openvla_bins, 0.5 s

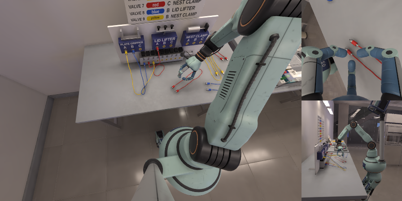R 200 -156 679, -52 59 62, 66 -19 73, 24, tips 0 -20 133, 18 10 132, -17 10 133. Base. Head -9 68. Camera 661, 0 -37 -93

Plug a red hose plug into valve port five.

130 135 141 122 127 124 43 128 128 128 128 128 128 128 128 128 128 128 128 128 128
